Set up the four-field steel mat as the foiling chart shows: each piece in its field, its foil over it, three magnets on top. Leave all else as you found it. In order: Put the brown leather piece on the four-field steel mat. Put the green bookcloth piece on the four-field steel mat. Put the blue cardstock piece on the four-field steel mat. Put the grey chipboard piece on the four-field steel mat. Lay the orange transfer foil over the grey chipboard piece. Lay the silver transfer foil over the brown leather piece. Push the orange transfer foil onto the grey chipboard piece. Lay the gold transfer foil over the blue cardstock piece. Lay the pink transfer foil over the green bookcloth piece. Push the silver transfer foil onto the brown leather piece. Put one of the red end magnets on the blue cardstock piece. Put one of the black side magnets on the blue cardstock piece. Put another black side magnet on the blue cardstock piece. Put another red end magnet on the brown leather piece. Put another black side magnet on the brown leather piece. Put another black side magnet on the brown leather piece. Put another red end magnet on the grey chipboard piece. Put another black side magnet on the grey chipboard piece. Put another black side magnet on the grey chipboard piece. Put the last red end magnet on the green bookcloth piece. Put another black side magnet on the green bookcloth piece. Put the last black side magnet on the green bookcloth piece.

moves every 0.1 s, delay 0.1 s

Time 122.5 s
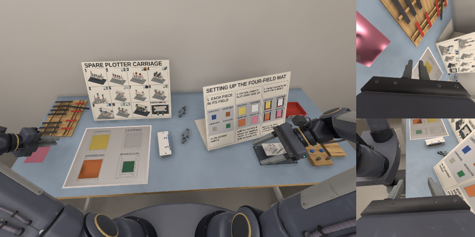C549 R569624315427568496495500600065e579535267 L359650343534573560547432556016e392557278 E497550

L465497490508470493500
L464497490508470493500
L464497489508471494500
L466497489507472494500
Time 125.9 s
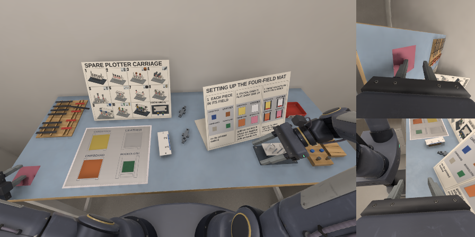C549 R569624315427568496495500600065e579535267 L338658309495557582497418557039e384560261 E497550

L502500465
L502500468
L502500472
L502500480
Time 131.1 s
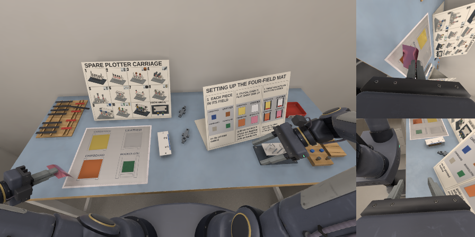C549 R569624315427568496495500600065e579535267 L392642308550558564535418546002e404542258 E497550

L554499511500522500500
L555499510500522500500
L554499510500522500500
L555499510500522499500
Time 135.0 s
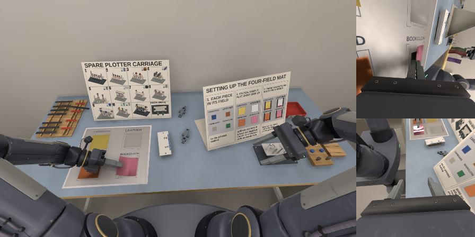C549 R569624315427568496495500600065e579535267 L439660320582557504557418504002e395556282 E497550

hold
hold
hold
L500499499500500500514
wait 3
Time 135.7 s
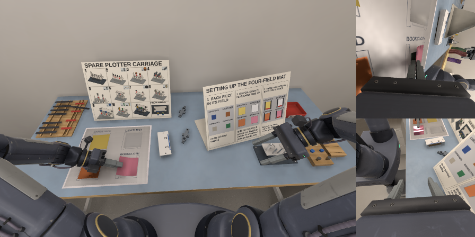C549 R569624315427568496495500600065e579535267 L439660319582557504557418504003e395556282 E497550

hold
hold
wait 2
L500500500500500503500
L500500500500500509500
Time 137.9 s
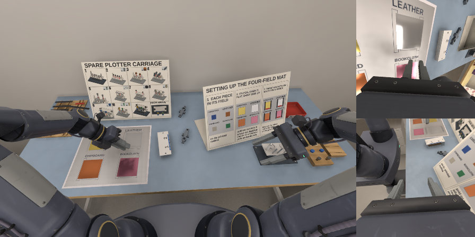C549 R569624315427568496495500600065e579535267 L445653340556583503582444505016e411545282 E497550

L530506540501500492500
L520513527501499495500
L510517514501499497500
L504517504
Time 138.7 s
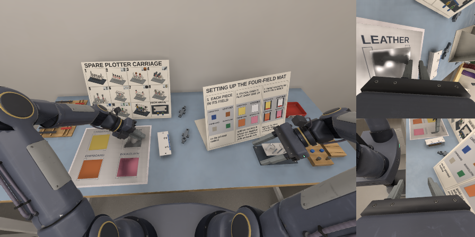C549 R569624315427568496495500600065e579535266 L457661355564576504576436505016e410557301 E497550

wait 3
L500500500
L500501500
hold
L499501499
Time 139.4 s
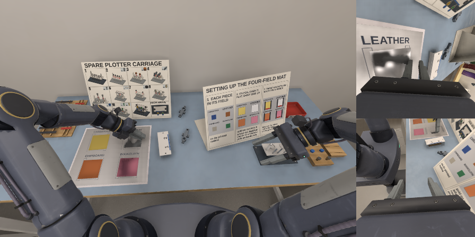C549 R569624315427568496495500600065e579535266 L457661355564576504576436505016e410558301 E497550

hold
L499501498
L498501497
L496501497500501500500
L495501497
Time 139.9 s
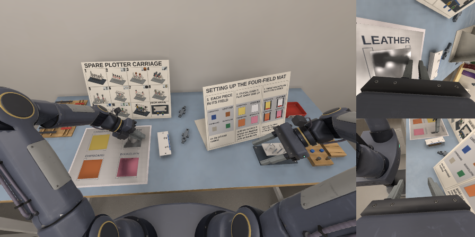C549 R569624315427568496495500600065e579535266 L456661355564576504576435505015e410558301 E497550

L496500497
hold
hold
hold
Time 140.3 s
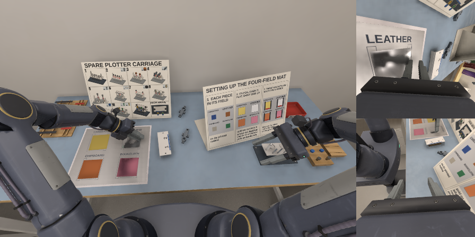C549 R569624315427568496495500600065e579535266 L455661354565576504576435504015e409558301 E497550

L499489498500501501500
L497479498501503502500
L494474497503509504500
L489476494505515507500
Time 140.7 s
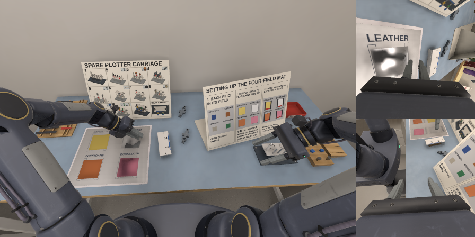C549 R569624315427568496495500600065e579535266 L455656354563577503577437501016e410555298 E497550

L484479493507521509500
L481481492508525511500
L480483492508526512500
L479482492509527512500
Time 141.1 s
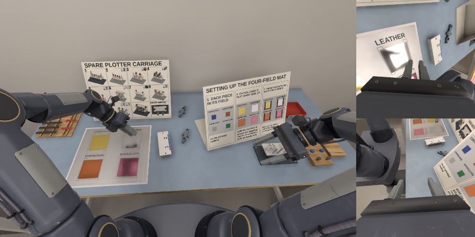C549 R569624315427568496495500600065e579535266 L447647351549587492581451466016e414549293 E497550

L478482492509527512500
L479484493509526512500
L477487493509526512500
L476489493509526512500
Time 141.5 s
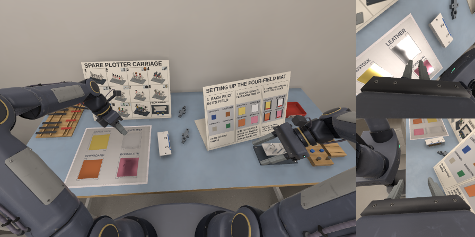C549 R569624315427568496495500600065e579535266 L438640348530595489568471432016e416545287 E497550

L473492492509527513500
L473494492508526512500
L473495493508525512500
L475496494508523511500
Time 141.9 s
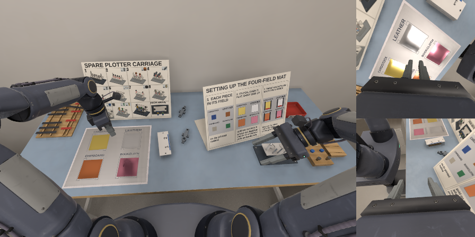C549 R569624315427568496495500600065e579535266 L428638346512599493544488411016e416542282 E497550

L481497495506517508500
L487498496504512506500
L493499498502506503500
L498499498501503501500
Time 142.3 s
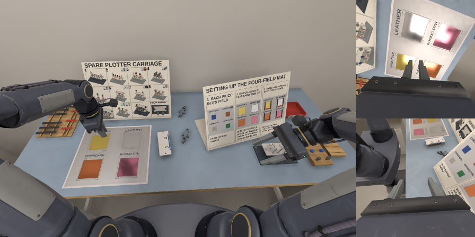C549 R569624315427568496495500600065e579535267 L421637344500600500523500403016e416540277 E497550

L499499499
hold
hold
B500504499
B499514496
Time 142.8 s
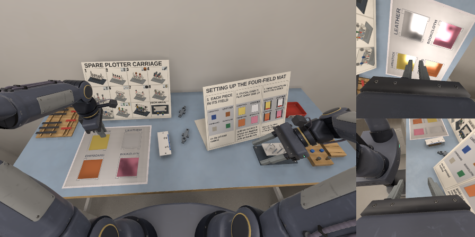C549 R569624315427568496495500600065e579535266 L420637344500600500522500402016e415540276 E497550

B499528491
B499543486
B499553483
B498559481
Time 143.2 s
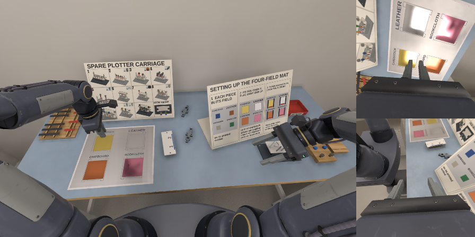C549 R569624315427568496495500600065e575535265 L420637344500600500522500403016e412540276 E497550

B498561480
B498560480
B498553483
B499543486
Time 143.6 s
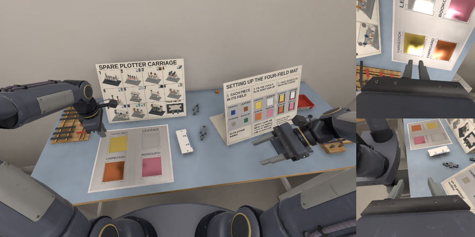C549 R569624315427568496495500600065e580535267 L421637344500600500522500402016e416540276 E497550

B499528491
B500514496
hold
B500501500
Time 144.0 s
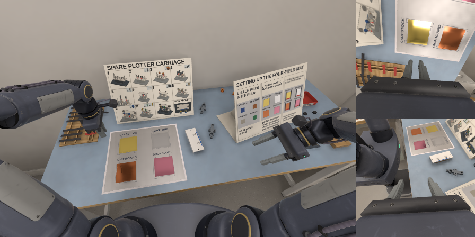C549 R570624315427568496495500600065e580535267 L421637345500600500522500402016e417540276 E497550

hold
R498499498500500500500 B500503499
R499499499 B500504498
B500506498
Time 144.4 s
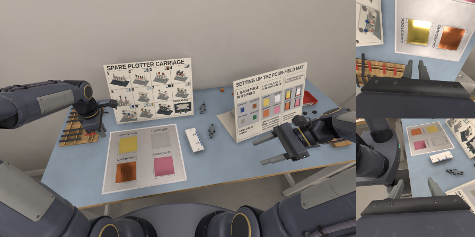C549 R569624315427568496495500600065e579535267 L420637344500600500522500403016e416540276 E497550

B499506498
B499507498
B500507498
B500508497
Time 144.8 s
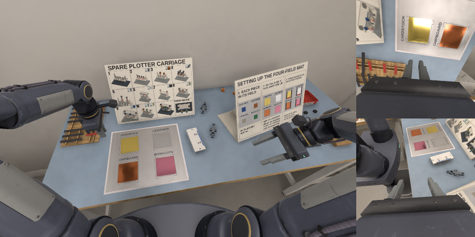C549 R569624315427568496495501600065e579535267 L420637344500600500522500403016e415540276 E497550

B500509497
B499510497
B499510497
B499510496
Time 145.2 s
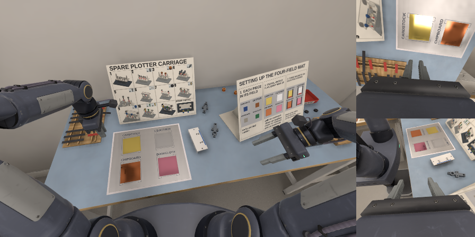C549 R569624315427568496495501600065e579535267 L421637344500600500522500403016e416540276 E497550

B500511496
B500511497
B500511497
B499511496
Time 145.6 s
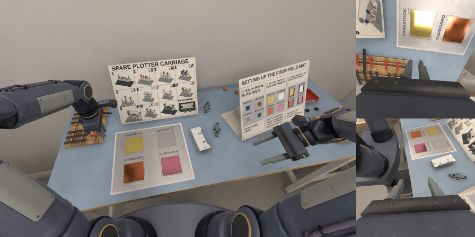C549 R569624315427568496495501600065e579535266 L421637344500600500522500403016e415540276 E497550

B499512496
B500512496
B500511497
B500511496
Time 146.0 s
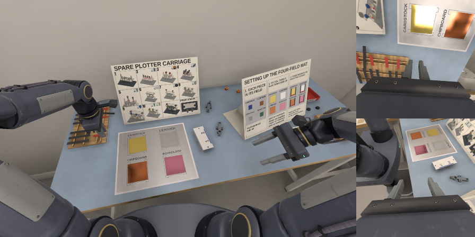C549 R569624315427568496495501600065e578535267 L421637344500600500522500403016e415540276 E497550

B499510497
B499510497
B499509497
B500510497
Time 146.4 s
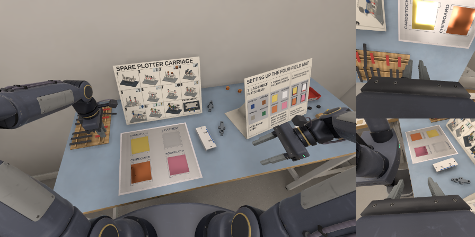C549 R569624315427568496495501600065e579535267 L421637344500600500522500403016e416540276 E497550

B500509497
B500508498
B500507498
B500506498
